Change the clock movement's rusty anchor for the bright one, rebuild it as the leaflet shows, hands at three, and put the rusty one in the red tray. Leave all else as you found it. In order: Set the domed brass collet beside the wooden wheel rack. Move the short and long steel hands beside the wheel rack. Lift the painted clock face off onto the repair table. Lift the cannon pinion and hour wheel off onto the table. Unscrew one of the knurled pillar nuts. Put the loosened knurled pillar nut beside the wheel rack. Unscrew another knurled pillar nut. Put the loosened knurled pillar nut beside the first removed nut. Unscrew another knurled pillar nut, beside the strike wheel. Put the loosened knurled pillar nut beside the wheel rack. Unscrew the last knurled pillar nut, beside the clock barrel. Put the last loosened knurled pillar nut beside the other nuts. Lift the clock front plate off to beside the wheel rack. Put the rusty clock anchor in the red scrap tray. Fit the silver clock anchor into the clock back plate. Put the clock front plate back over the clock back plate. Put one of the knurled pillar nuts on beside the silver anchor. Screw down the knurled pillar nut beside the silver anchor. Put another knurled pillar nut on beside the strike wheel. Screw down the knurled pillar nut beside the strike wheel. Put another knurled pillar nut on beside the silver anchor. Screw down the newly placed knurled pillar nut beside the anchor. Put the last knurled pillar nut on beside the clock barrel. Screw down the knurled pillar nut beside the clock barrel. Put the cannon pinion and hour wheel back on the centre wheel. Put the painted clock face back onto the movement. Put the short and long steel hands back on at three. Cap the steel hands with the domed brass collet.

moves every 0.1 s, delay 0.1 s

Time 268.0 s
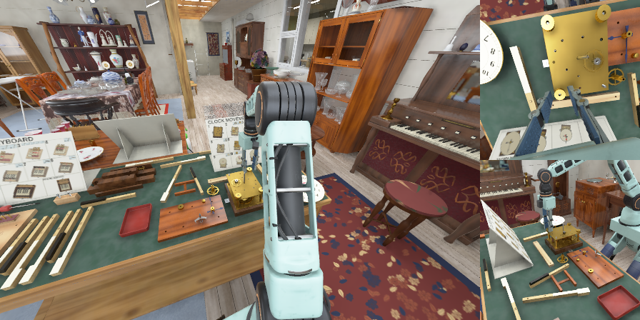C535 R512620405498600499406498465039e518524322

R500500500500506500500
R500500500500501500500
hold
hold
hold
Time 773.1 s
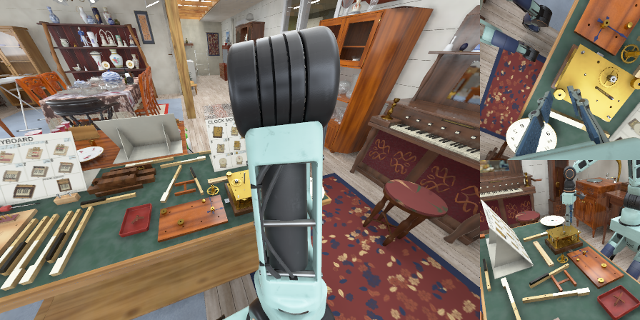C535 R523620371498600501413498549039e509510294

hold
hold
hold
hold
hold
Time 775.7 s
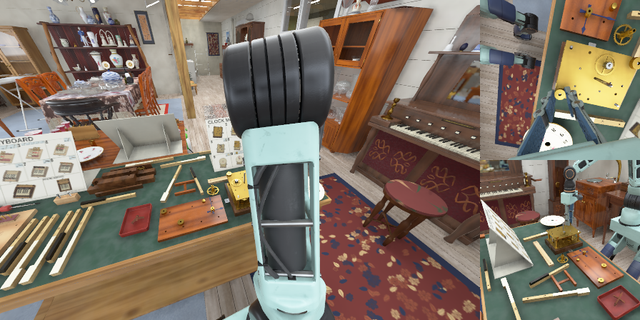C535 R523620370499600501429498570025e508510294

R500500500500539500500
R500500500500539500500
R500500500500538500500
R500500500500539500500
R500500500500539500500
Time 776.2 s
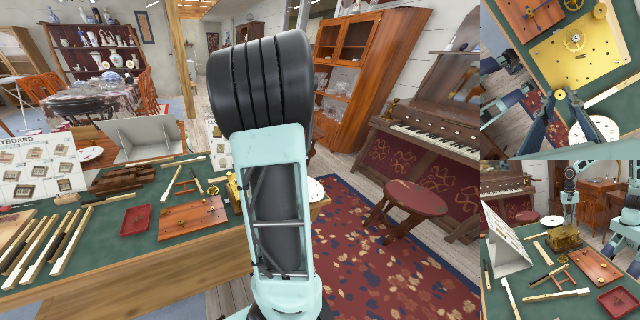C535 R523620370500600502503498600025e505511294

R500500500500539500500
R500500500500539500500
R500500500500539500500
R500500500500539500500
R500500500500539500500
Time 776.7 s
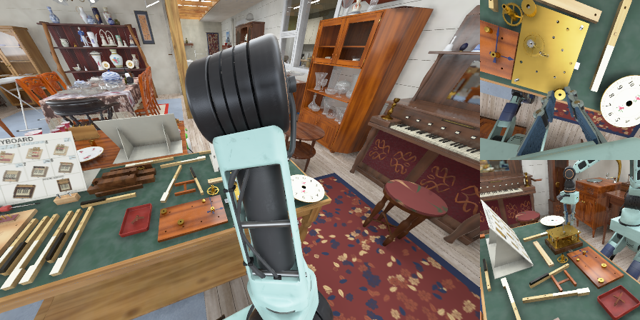C535 R522620370501600501565498576025e500512295

R500500500500540500500
R500500500500539500500
R500500500500539500500
R500500500500537500500
R500500500500532500500
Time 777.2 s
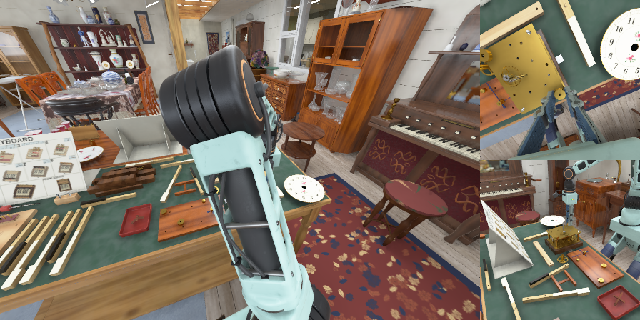C535 R522620371502600500600498505025e493515296

R500500500500528500500
R500501500500526500500
R500501500500526500500
R500500500500519500500
R500500500500508500500
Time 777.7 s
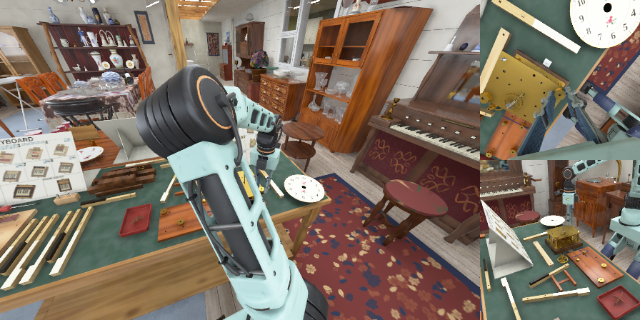C535 R522620371501600499589498454025e484519298

hold
R500500500500500500500
hold
R500500500500500500514
hold
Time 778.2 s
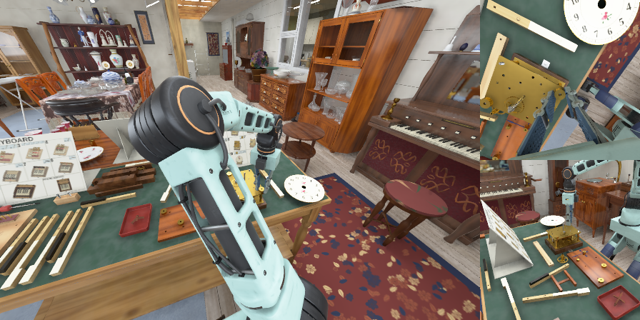C535 R522620371501600499587498451025e479522300

hold
hold
hold
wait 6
R500500500500497500500
R500500500500486500500
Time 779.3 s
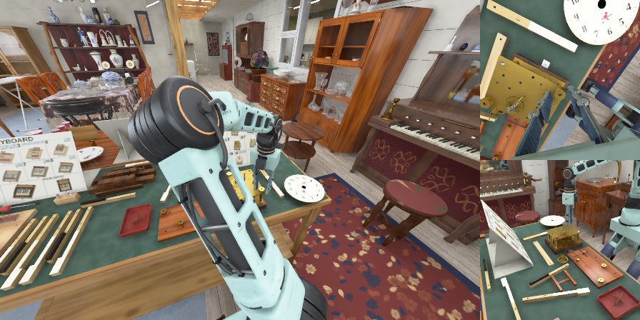C535 R522620371502600499587498451039e479522300

R500500500500475500500
R501500500500471500500
R500500500500470500500
R500500500500469500500
R500500500500470500500
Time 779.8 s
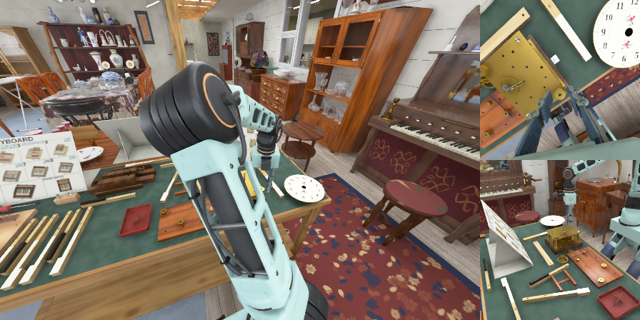C535 R522620371502600500600498499039e486518298

R500500500500470500500
R500499500500470500500
R500499500500470500500
R500500500500470500500
R500500500500470500500
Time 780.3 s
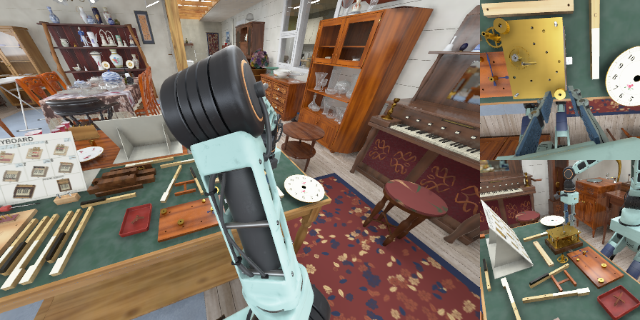C535 R522620370502600501587498549039e493515296

R500500500500470500500
R500500500500470500500
R500500500500470501500
R500500500500470501500
R500500500500470500500
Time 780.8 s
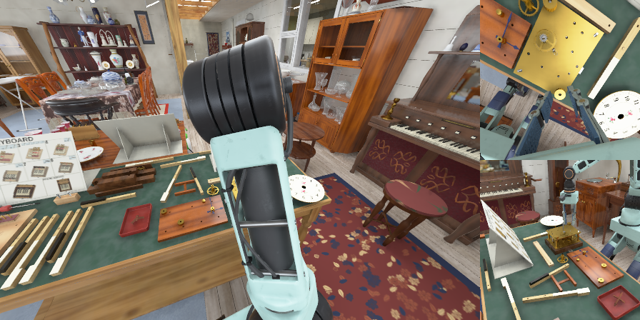C535 R522620370500600501541499591039e499512295

R500500500500470500500
R500500500500470500500
R500500500501470500500
R500500500500471500500
R500500500500470500500
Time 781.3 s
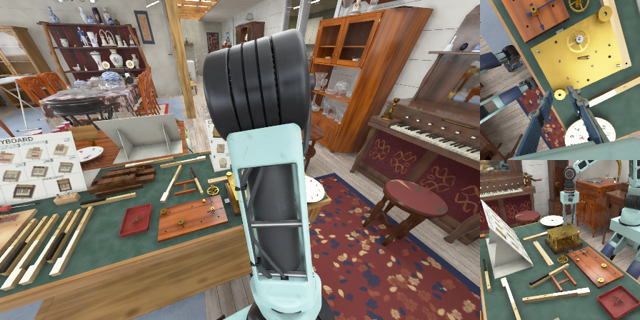C535 R523620370500600502489498599039e504511294

R499500500500470500500
R500500499500470500500
R500500500500470500500
R500500500500470500500
R500500500500470500500
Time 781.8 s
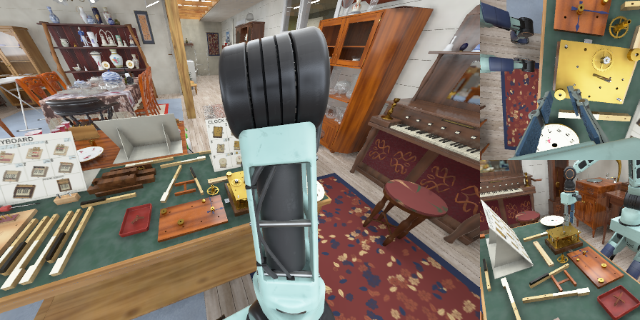C535 R523620370499600501432498574039e507510294

R500500500500473500500
R500500501500484500500
hold
R500500500
hold
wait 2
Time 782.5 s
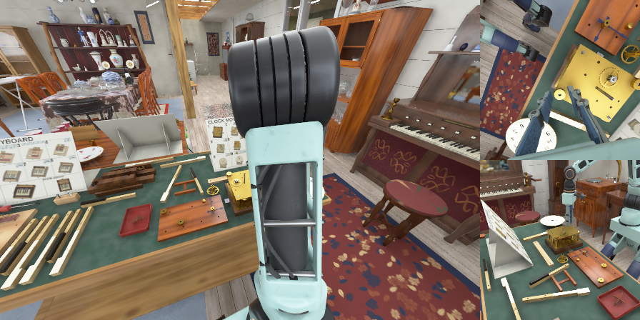C535 R523620371498600501413498549039e509510294

hold
R500500500500500500461
hold
hold
hold
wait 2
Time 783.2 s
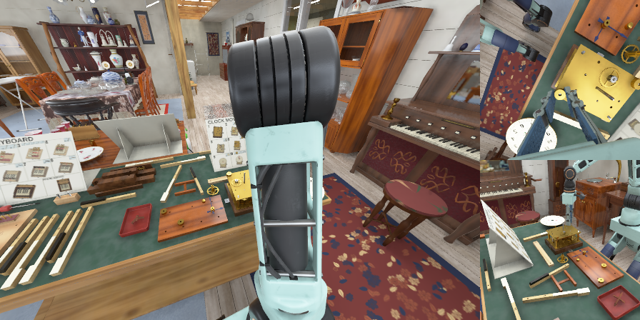C535 R523620370498600501413498549025e509510294

hold
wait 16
R500500500500504500500
R500500500500518500500
R500500500500533500500
R500500500500538500500
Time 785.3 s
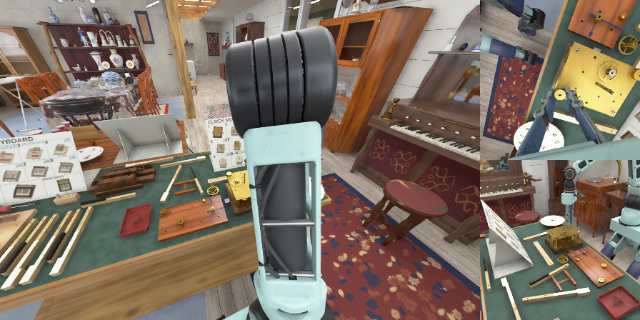C535 R523620370499600501424498565025e509510294

R500500500500539500500
R500500500500539500500
R500500500500539500500
R500500500500539500500
R500500500500539500500
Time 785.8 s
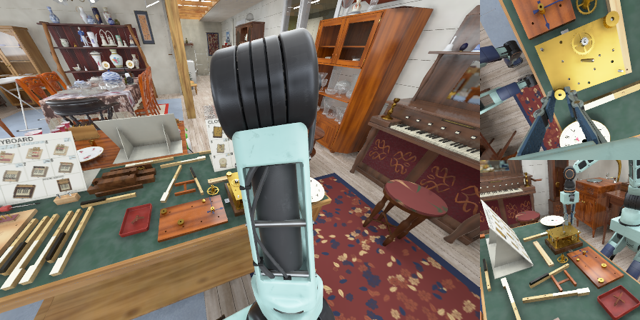C535 R523620370500600502480498598025e506511294

R500500500500539500500
R500500500500539500500
R500500500500539500500
R500500500500539500500
R500500500500539500500
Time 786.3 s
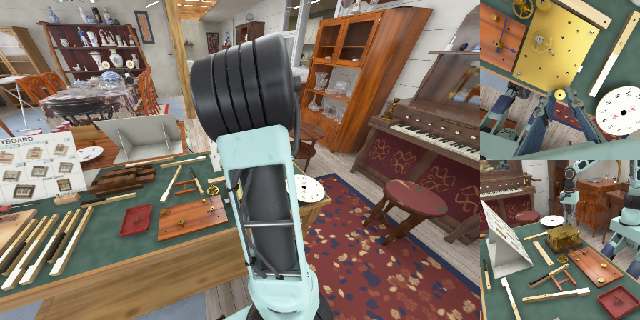C535 R522620370501600502559498581025e501512295

R500500500500539500500
R500500500500539500500
R500500500500538500500
R500500500500539500500
R500500500500538500500
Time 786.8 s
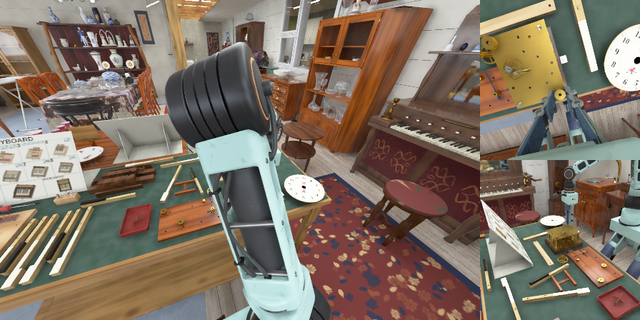C535 R522620370502600500598498519025e495514296

R500500500500532500500
R500500500500529500500
R500500500500527500500
R500501499500526500500
R500500500500519500500
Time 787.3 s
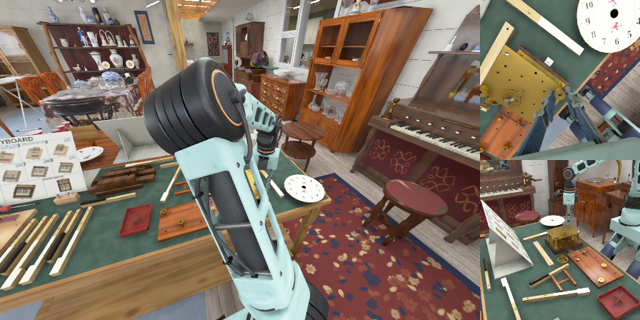C535 R522620371502600499592498462025e487517298

hold
hold
R500500500500500500515
R500500500500500500514
hold
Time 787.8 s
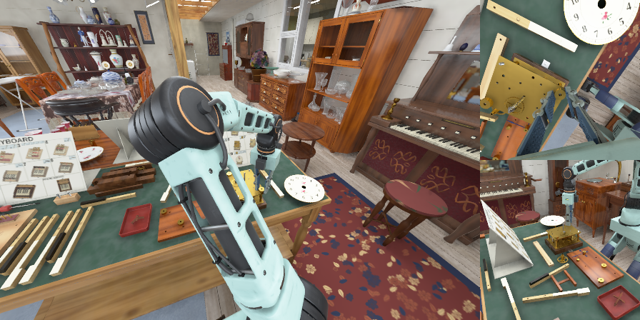C535 R522620371501600499587498451033e479522300

hold
hold
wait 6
R500500500500497500500
R500500500500486500500
R500500500500475500500
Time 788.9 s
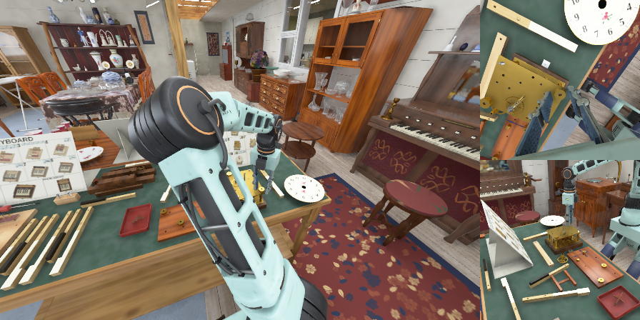C535 R522620371502600499587498451039e480522300

R501500500500470500500
R500500500500470500500
R500500500500470500500
R500499500500469500500
R500499500500470500500
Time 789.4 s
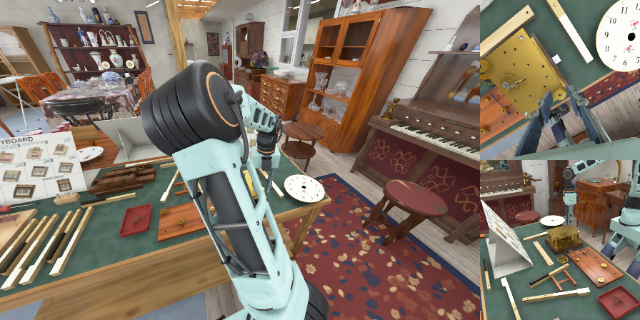C535 R522620371502600500600498504039e487518298

R500500500500470500500
R500500500500471500500
R500500500500470500500
R500500500500470500500
R500500500500471500500
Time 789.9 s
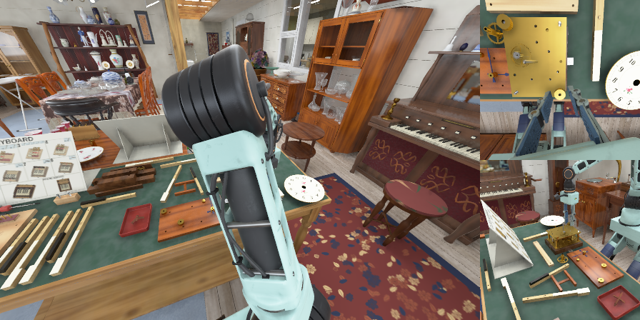C535 R522620370502600501581498559039e494514296

R500500500500470500500
R500500499500470501500
R500500500500470501500
R500500500500470500500
R500500500500470500500
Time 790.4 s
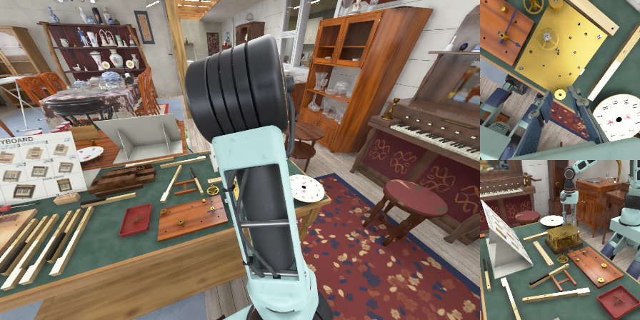C535 R523620370500600501536499593039e500512295

R500500500500470500500
R500500501501470500500
R500500500501470500500
R500500500500470500500
R500500500499470500500
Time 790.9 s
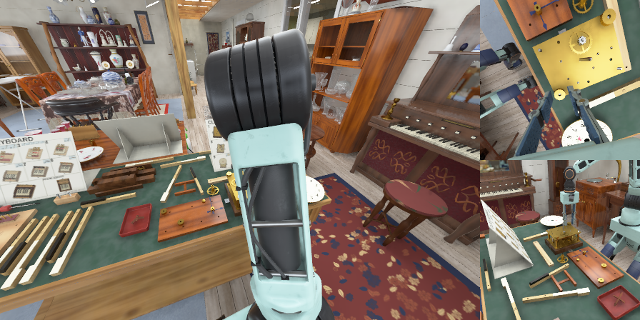C535 R523620370499600502479498598039e505511294

R500500500500470500500
R500500500500470500500
R500499500500470500500
R500500500500470500500
R499500500500473500500
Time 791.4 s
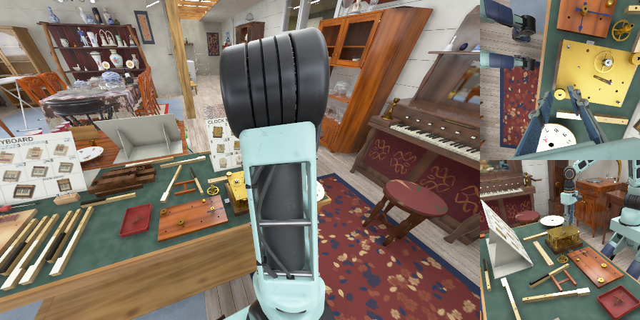C535 R524620370499600501429498570039e508510294

R500500500500484500500
R500500500
hold
hold
hold
hold
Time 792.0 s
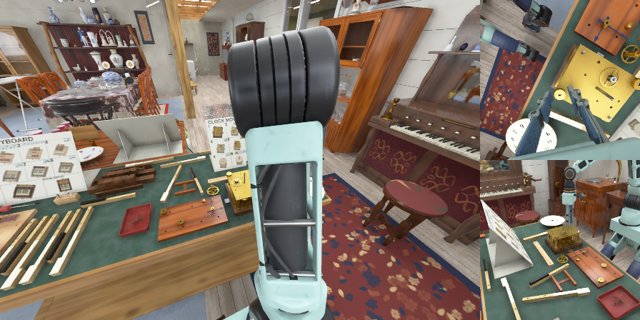C535 R523620371498600501413498549039e509510294

hold
R500500500500500500461
hold
hold
hold
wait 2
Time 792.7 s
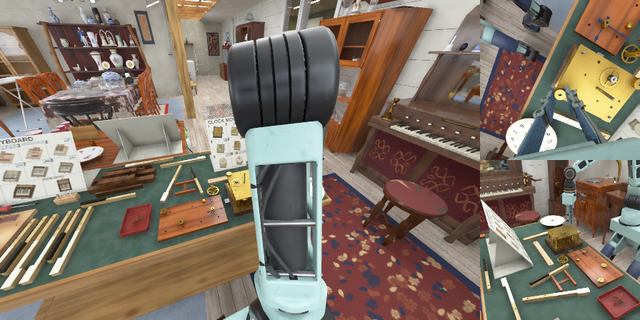C535 R523620370498600501413498549025e509510294

hold
hold
hold
hold
hold
hold
hold
R500500500
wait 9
R500500500500504500500
R500500500500518500500
R500500500500533500500
R500500500500539500500
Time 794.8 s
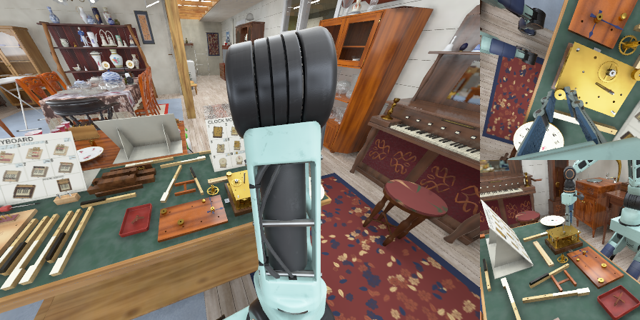C535 R523620370499600501424498565025e509510294

R500500500500539500500
R500500500500539500500
R500500500500539500500
R500500500500539500500
R500500500500539500500
